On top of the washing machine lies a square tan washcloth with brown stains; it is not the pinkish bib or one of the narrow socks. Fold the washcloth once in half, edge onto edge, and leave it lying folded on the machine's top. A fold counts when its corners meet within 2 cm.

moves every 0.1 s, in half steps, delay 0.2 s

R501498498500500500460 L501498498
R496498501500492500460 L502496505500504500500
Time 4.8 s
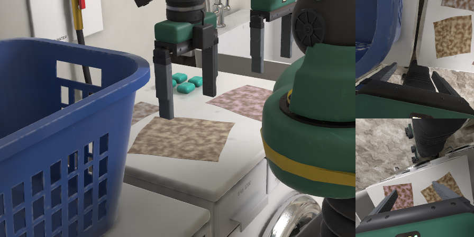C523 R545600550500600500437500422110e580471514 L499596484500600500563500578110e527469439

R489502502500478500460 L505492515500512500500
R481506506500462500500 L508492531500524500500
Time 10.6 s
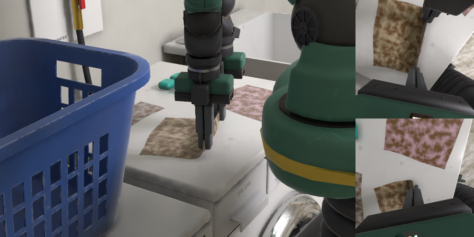C523 R517634557500600500596500473002e559502541 L507634522500600500596500473002e513502476

R501494496 L501494496
L502494494
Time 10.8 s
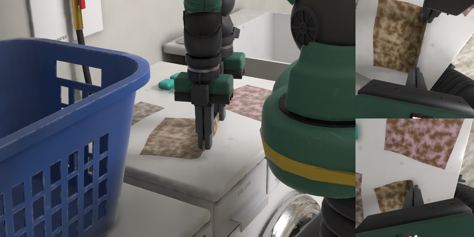C523 R517634557500600500596500473002e559502541 L507634522500600500596500473002e513502476

R501494496
hold
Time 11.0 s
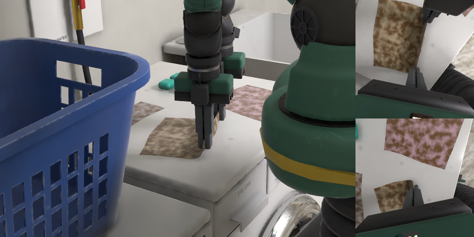C523 R517634557500600500596500473002e559501541 L507634522500600500596500473002e513502476

hold
R498494499 L499494497
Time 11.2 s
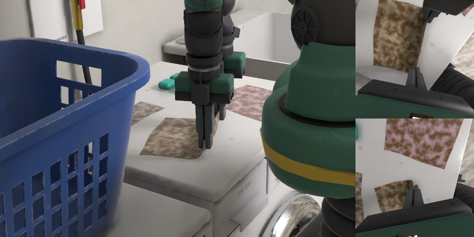C523 R517634557500600500596500473002e559501541 L507634522500600500596500473002e513502476

R487476502 L487476502
R475458506 L473458503500498500500
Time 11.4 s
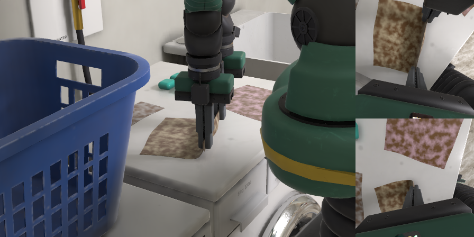C523 R517634557500600500596500473002e559501541 L507634522500600500596500473002e513502476

R461460509 L459460506
R450476509 L450476507
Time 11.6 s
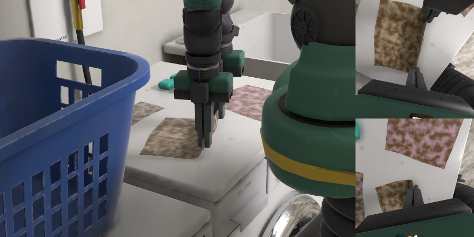C523 R515631558500600500596500473002e560500540 L505631522500600500596500473002e512500474

R445498512 L445498512
R446516514500500500500 L445514512
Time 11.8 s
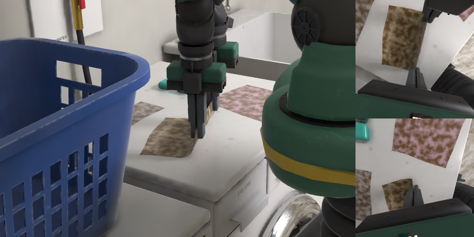C523 R511627559500600500596500473002e559501540 L501627523500600500596500474002e509500472

R454528511 L452528510502498501500
R463532508 L464534506
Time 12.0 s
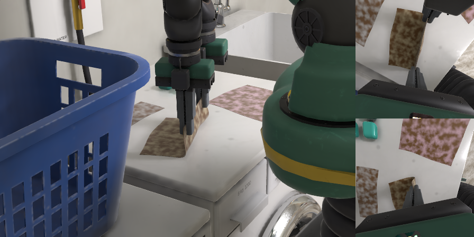C523 R505628560501600500596499473002e556506541 L495628525500600500596500474002e506503473

R477528504 L476530502
R487520502 L487522500
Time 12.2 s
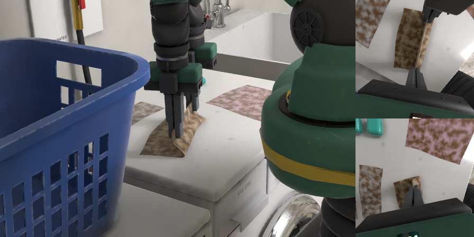C523 R500631562501600499596499473002e553511541 L490631526500600500597500474002e503507474

R496510501 L494510498
hold
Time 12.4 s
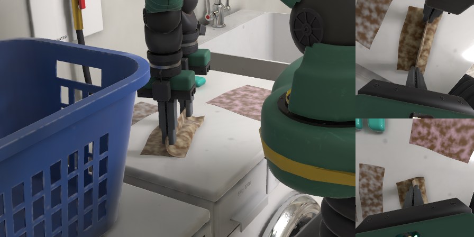C523 R498635562501600500596499473002e551514542 L488635527500600500597500474002e502510474

hold
hold
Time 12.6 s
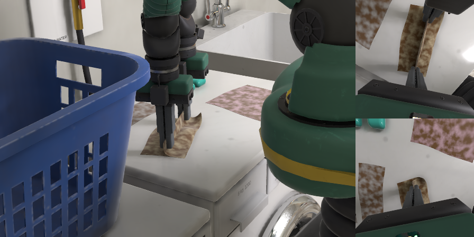C523 R497636562500600500596500473002e551514542 L487636527500600501597500474002e502510475

R503496499500500500540 L501498498500500500540
R500496500500500500540 L501498498500500500540
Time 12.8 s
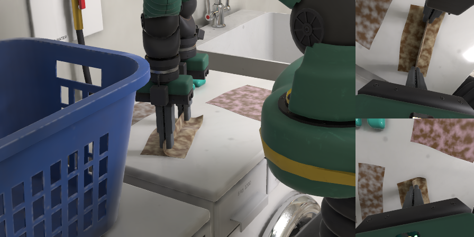C523 R497636562500600500596500473002e551514542 L487636527500600501597500474002e502510475

R501498498500500500540 L501498498500500500540
R501498496500500500534 L501496498500500500531
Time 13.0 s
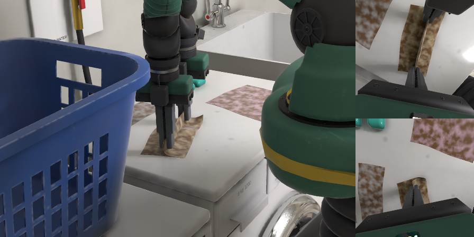C523 R497636563500600500596500473023e551514542 L487636527500600500597500474025e502510475

hold
hold
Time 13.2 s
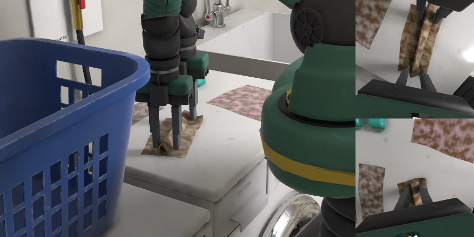C523 R497636563500600500596500473051e551514542 L487636527500600500597500474054e502510475

R496496499 L498498499
R477500504502500505500 L479500505502500505500
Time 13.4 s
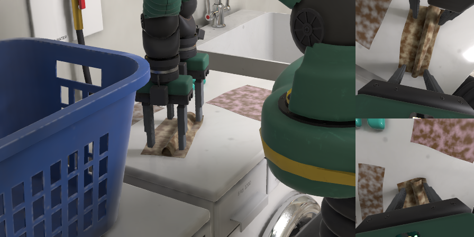C523 R497636563500600500596500473057e551514542 L487636527500600500597500474056e502510475

R456502509502500511500 L456502509502500511500
R445498512505500517500 L444498514505500517500
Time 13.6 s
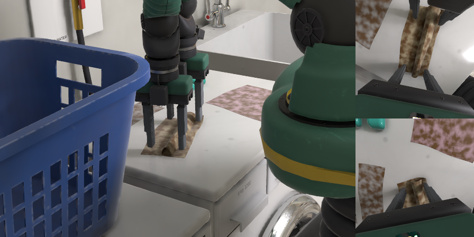C523 R496636563500600500596500473057e551515542 L487636527500600500597500474056e502511475

R442490513506500519500 L444492514506500519500
R447478510505500521500 L448478509505500521500
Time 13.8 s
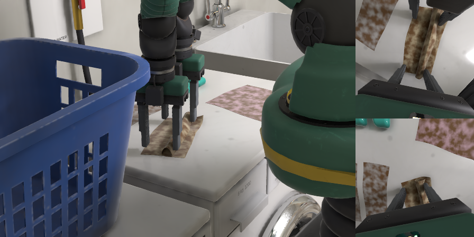C523 R491636564495600501596505473057e550517542 L481636529495600501597505475056e503512476

R459464508506500519500 L457462508504500518500
R475440506504500512500 L475440504502500511500
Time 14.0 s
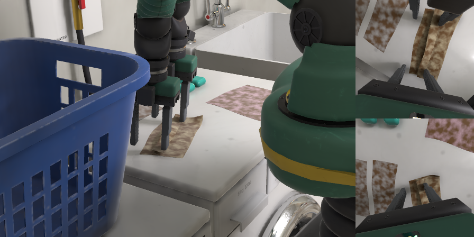C523 R483635566486599503595514474057e550517542 L474635531486599504596515475056e504511476

R491418501 L494420500
R512406496499500496500 L513408494499500497500
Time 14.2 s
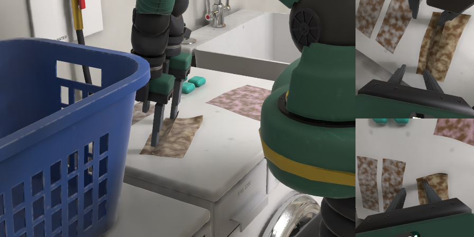C523 R481631567482598505595519474057e551514541 L471631531482598505595519475056e506507475

R530404488497500490500 L529404491497500490500
R539412487496500488500 L538412488497500486500
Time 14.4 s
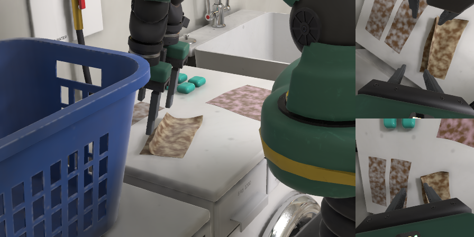C523 R480622567481598505595519474057e554508540 L471622531481598505595519475056e507501472

R540428489497500486500 L539428487497500486500
R527458491 L525460490
